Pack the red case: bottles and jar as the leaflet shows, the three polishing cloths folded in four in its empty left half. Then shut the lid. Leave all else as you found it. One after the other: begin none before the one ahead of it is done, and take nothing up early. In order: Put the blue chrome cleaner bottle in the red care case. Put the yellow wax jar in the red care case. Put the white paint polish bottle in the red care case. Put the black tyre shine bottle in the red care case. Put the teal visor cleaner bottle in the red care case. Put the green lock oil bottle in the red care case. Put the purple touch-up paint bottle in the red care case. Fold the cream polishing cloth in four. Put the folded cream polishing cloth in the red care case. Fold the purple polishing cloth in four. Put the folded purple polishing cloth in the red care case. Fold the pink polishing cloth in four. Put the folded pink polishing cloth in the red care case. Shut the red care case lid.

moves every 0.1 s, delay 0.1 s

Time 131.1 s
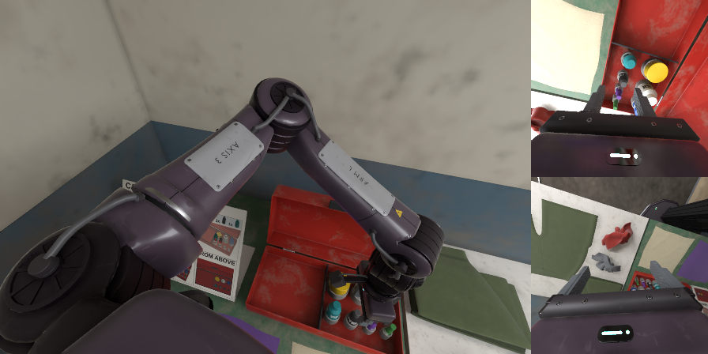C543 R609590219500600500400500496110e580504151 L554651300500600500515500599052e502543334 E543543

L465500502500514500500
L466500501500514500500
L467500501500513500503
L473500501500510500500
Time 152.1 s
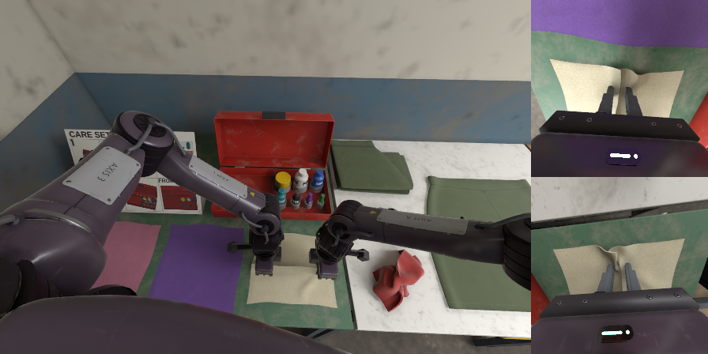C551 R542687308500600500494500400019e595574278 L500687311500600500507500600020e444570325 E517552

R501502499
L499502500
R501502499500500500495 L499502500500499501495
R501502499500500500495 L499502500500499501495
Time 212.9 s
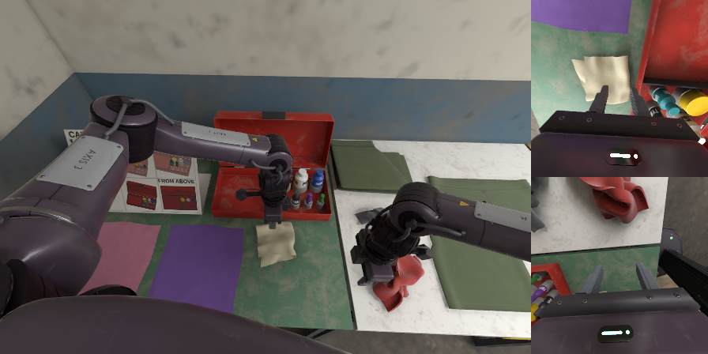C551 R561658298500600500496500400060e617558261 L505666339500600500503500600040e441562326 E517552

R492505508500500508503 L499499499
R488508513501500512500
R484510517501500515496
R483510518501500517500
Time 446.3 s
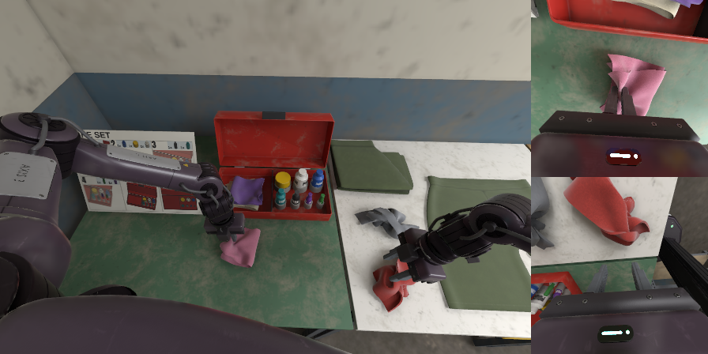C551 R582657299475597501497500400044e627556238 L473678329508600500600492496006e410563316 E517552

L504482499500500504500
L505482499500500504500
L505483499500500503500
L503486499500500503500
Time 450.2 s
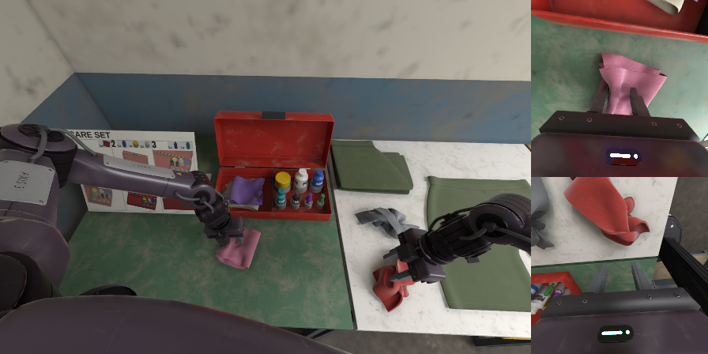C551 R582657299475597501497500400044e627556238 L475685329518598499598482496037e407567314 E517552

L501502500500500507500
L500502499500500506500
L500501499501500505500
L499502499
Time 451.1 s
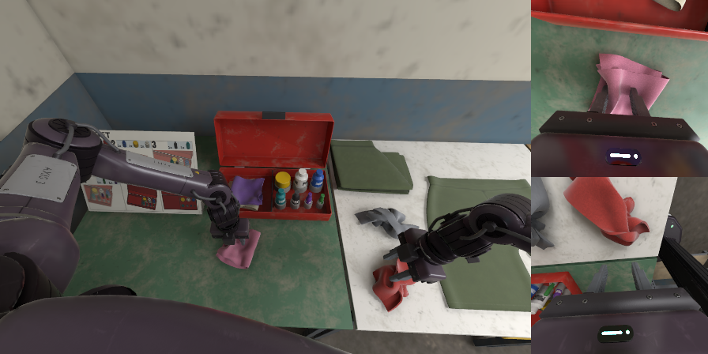C551 R582657299475597501497500400044e627556238 L475687330506600500600494496038e415567319 E517552

hold
L499503499499500500500
L499503499499500501496
hold
hold
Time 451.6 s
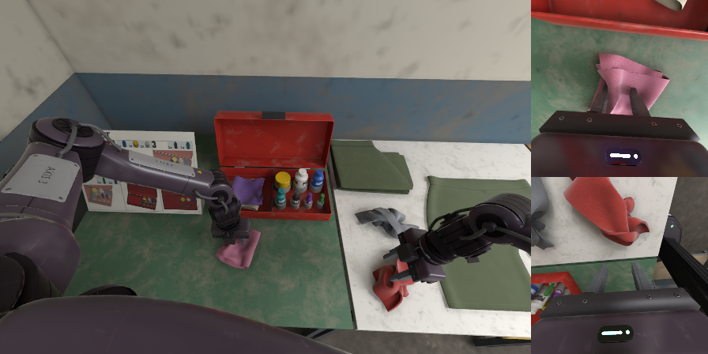C551 R582657299475597501497500400044e627556239 L475687330505600500600495496037e416568319 E517552

L499503499
hold
hold
L499503499500500499497
hold
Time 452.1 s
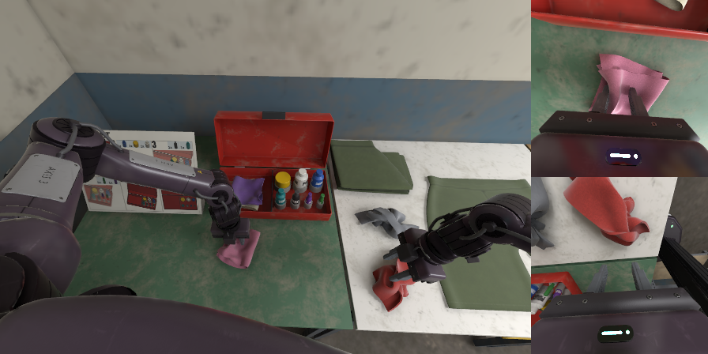C551 R582657299475597501497500400044e627556239 L475687330504600500600496496034e417568319 E517552

L500503499500500499497
hold
L501503498
L502503498500500498500
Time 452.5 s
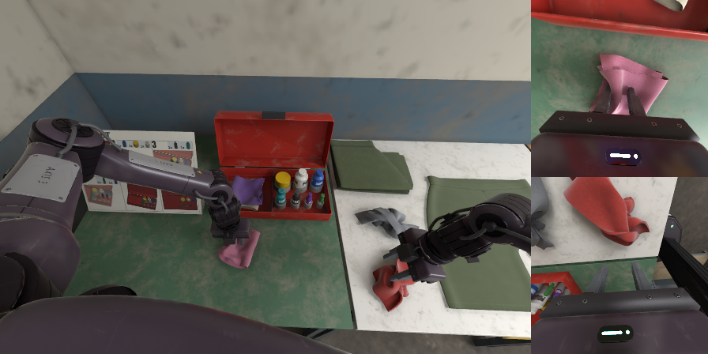C551 R582657299475597501497500400044e627556239 L475687330505600500600495496028e416568319 E517552

hold
hold
hold
L501503499
hold
hold
L501503498500500499496
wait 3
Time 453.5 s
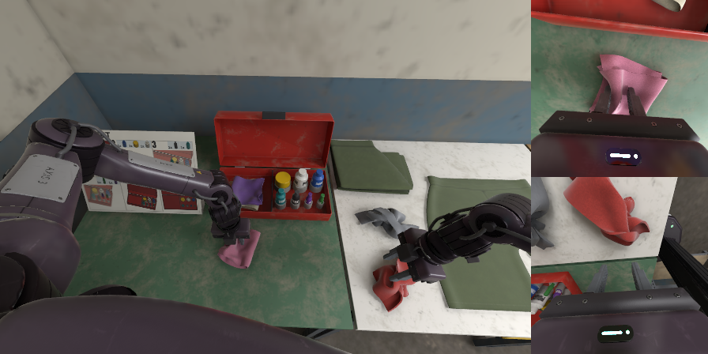C551 R582657299475597501497500400044e627556239 L475687330505600500600495496028e416568319 E517552

hold
L500503499499500499497
hold
hold
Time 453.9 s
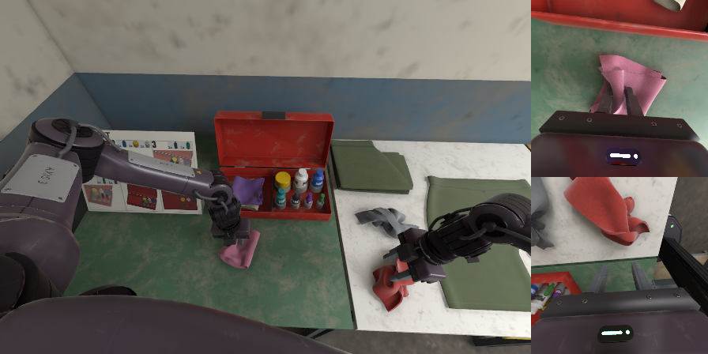C551 R582657299475597501497500400044e627556239 L475687330506600500600494496022e416568319 E517552

L501503498500500499497
L502503498
L503503498500500498496
L503503498
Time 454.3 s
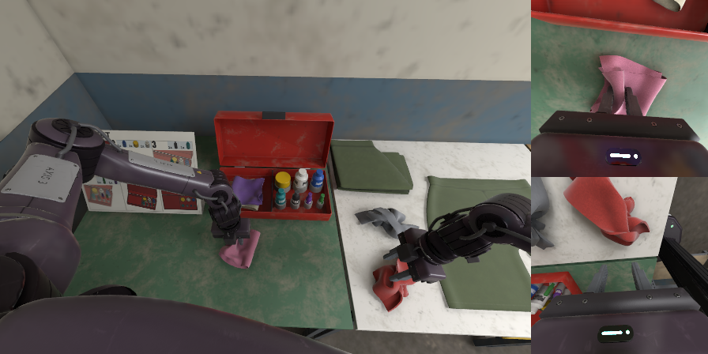C551 R582657299475597501497500400044e627556239 L476687330506600500600494497020e416568319 E517552

L503503498500501498495
hold
L502502498499500498496
L503502498
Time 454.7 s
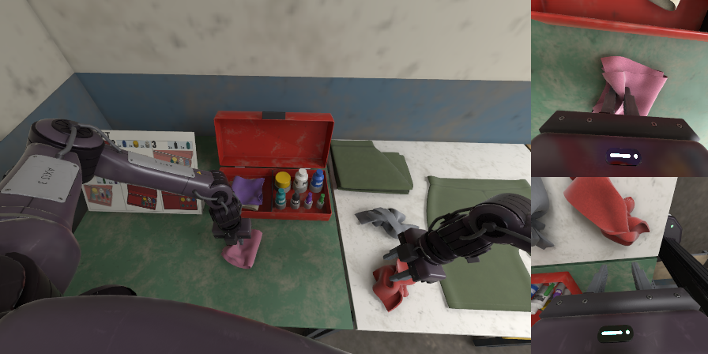C551 R582657299475597501497500400044e627556239 L477687330507600500600493496013e416568319 E517552

L502502499500500498497
hold
hold
L501503499
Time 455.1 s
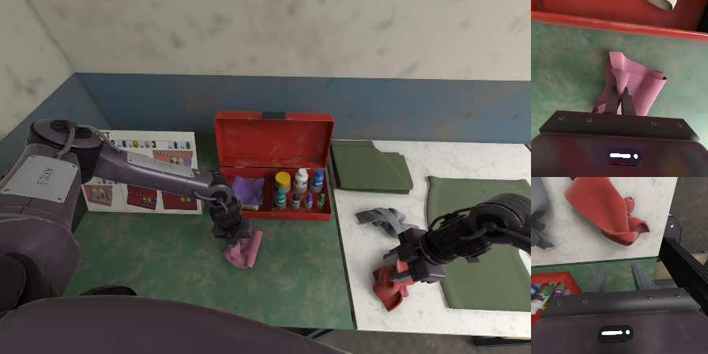C551 R582657299475597501497500400044e627556238 L478687330509600500599491496006e416568319 E517552

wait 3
L500502498
hold
L500502499500500499490
hold
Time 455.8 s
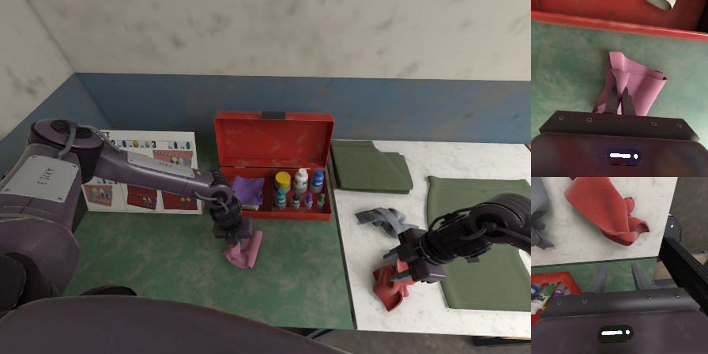C551 R582657299475597501497500400044e627556238 L478687330509600500599491496006e416568319 E517552

hold
hold
hold
hold
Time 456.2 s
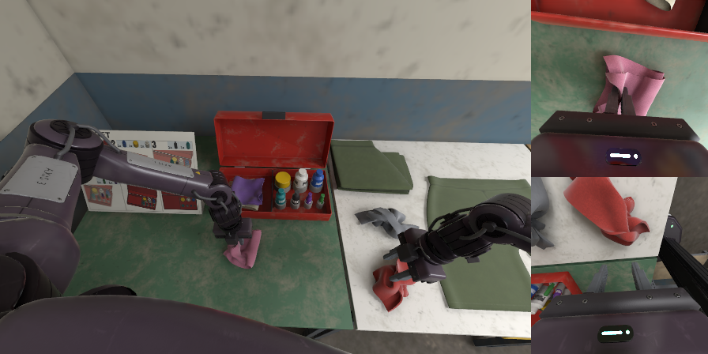C551 R582657299475597501497500400044e627556238 L478687330510600500599490496005e416568318 E517552

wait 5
L500498498500500501500
L500493498
L500488499500499502500
L500484499500499503500
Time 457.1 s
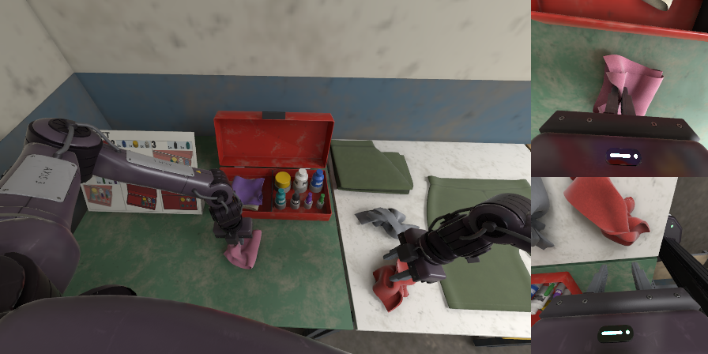C551 R582657299475597501497500400044e627556238 L478685329509600500600491496005e416567318 E517552

L501483499500500503500
L501483499500500503500
L501484499500500503500
L501485499500500504500
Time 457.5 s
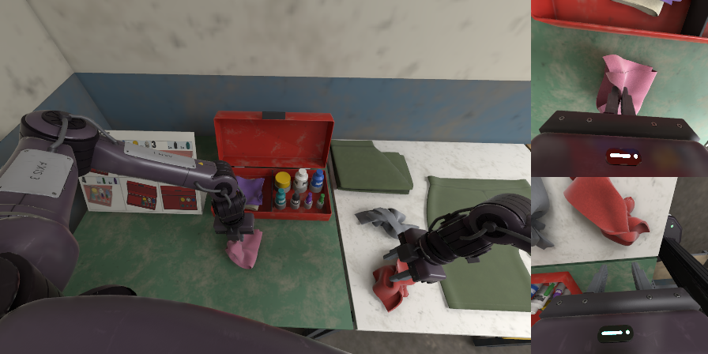C551 R582657299475597501497500400044e627556238 L479677329504600500600496497005e416564319 E517552

L501487499500500503500e509493505
L500491499500500502500
L500495500
L500498499500500501500
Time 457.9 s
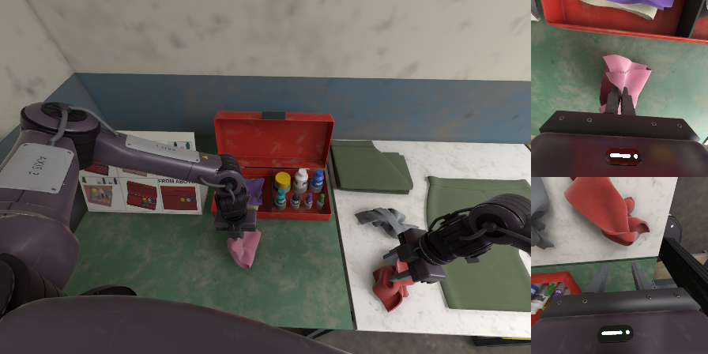C551 R582657299475597501497500400044e627556238 L479673329500600500600500497005e418562321 E517552

hold
hold
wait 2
L498503499
L497506499
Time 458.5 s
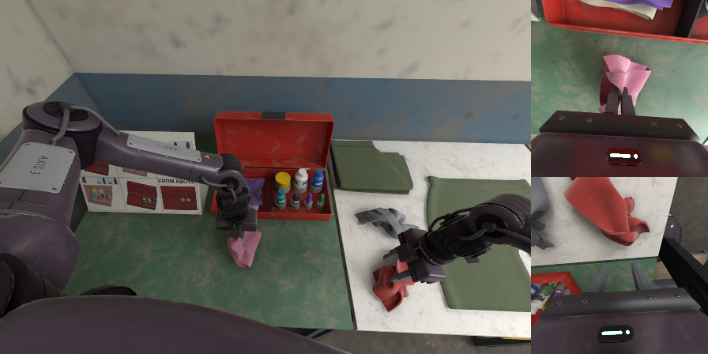C551 R582657299475597501497500400044e627556238 L479673329500600500600500497005e418561321 E517552

L497510499
L497512499
L497513499
L497514499
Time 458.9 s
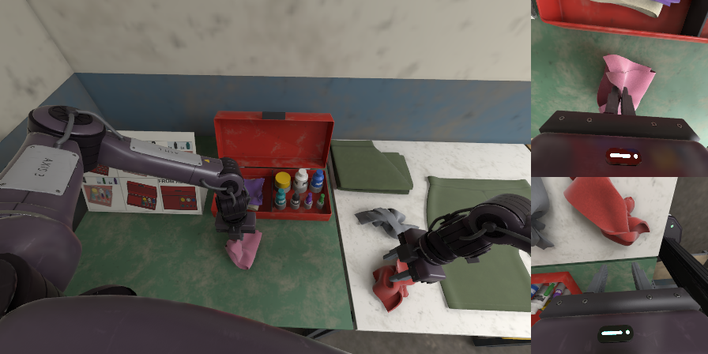C551 R582657299475597501497500400044e627556238 L478677329500600500600500497005e419564321 E517552

L497514499
L498513500
L498510500
L498507499
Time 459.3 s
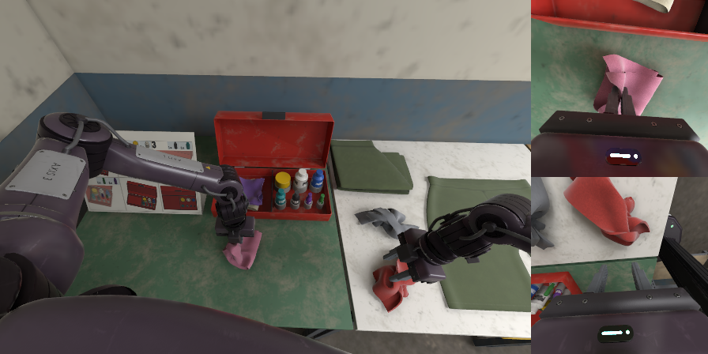C551 R582657299475597501497500400044e627556238 L478683329500600500600500497005e420567321 E517552

hold
hold
hold
L499500499500500500514
L500500499500500500507
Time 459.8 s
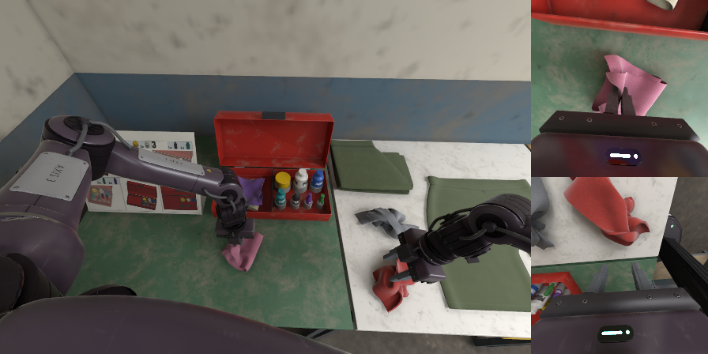C551 R582657299475597501497500400044e627556238 L477685329500600500600500497005e420568320 E517552

hold
hold
L499499500
hold
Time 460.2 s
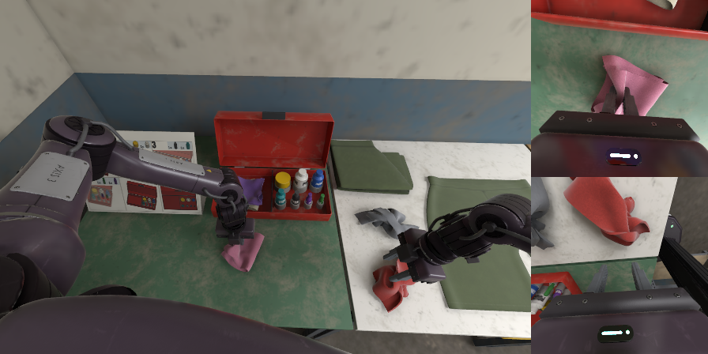C551 R582657299475597501497500400044e627556238 L477685329500600500600500496012e421568320 E517552

L499499500500500499512
L498500499
L496500499500500500522
L494499499
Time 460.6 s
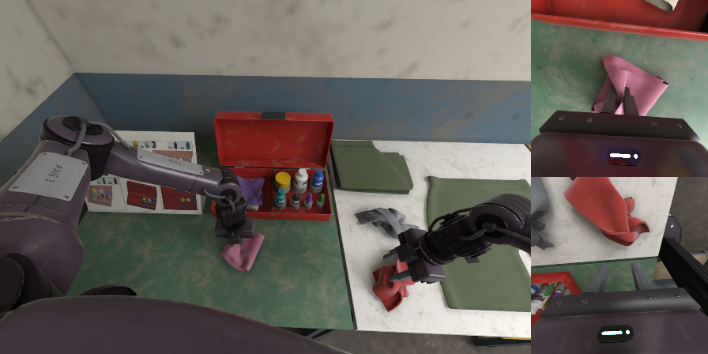C551 R582657299475597501497500400044e627556238 L477685329500600500600500497014e420568320 E517552

L493499500500500500515
L493498500
L493497499500500500506
L495494499
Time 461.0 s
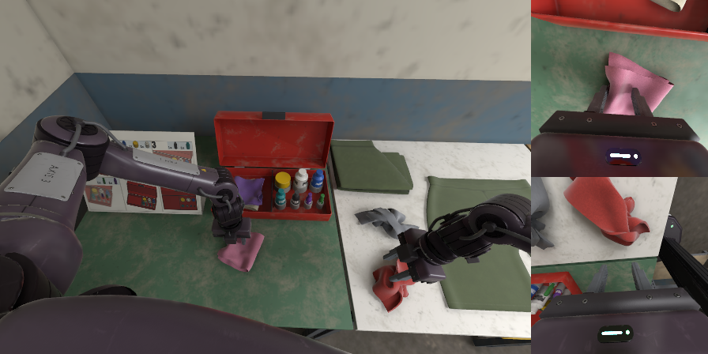C551 R582657299475597501497500400044e627556238 L474685329500600500600500497044e418567319 E517552

L496491499
L498488500
L499486500
L501483499e500491502
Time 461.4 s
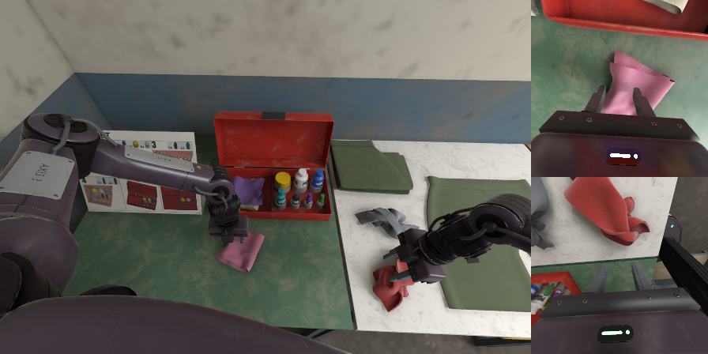C551 R582657299475597501497500400044e627556238 L473681329500600500600500497050e415565319 E517552

L503482499e502490503
L503488499
hold
hold
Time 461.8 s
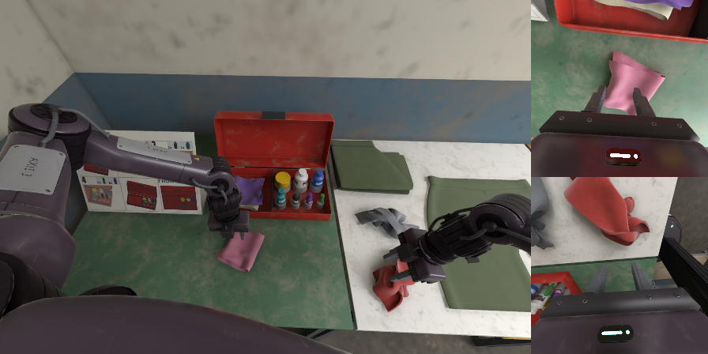C551 R582657299475597501497500400044e627556238 L474675329500600500600500497050e414561319 E517552

hold
L503499497501503500500
L509499494501506501503
L515500491500509501500
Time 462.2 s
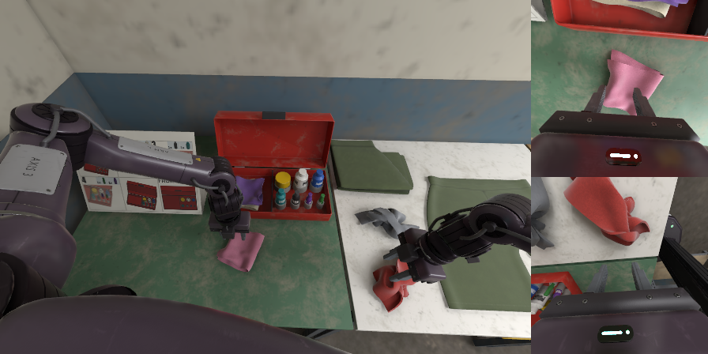C551 R582657299475597501497500400044e627556238 L475675328500600500600500494050e415561319 E517552

L519500490500512501496
L521500489501513502500
L520500489501513502494
L519502489500512501500
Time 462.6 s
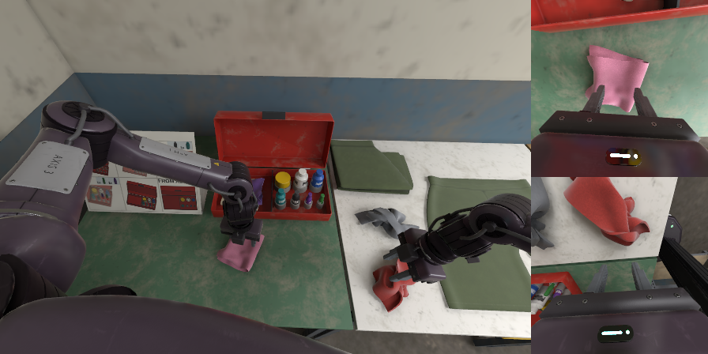C551 R582657299475597501497500400044e627556238 L484675324498600501597503476053e423562323 E517552

L517505490500511501500
L512512492501508501500
L507517495501505500500
L503516497
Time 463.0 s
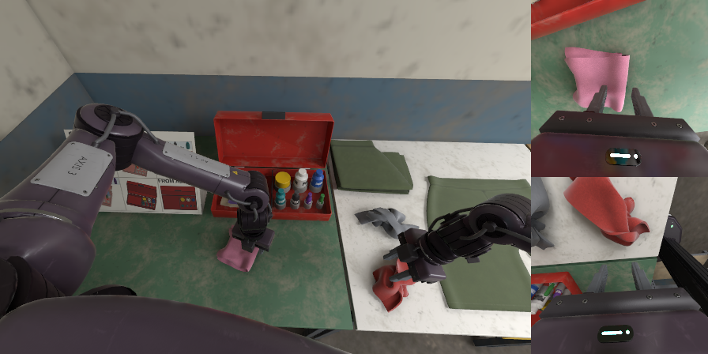C551 R582657299475597501497500400044e627556238 L490679321496600502592505462044e432565325 E517552

L500512499
L499506500500500500500
L499501499
hold
